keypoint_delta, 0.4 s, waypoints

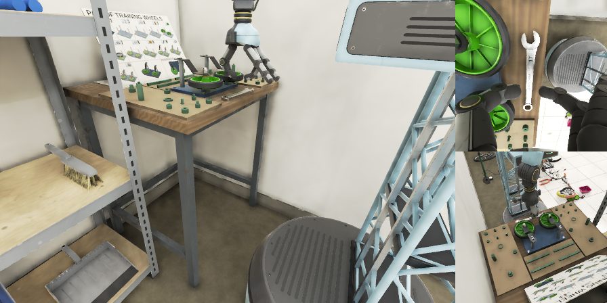R 53 152 828, 3 100 -2, 84 -3 -53, 31, tips 0 -30 157, 30 125 157, 0 24 160, -30 125 157. Base. Camera 1012, 2 49 87, 100 -3 0

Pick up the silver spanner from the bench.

R499532499504500497496500502t500504500i500500500m500501500r500500499 B500500500
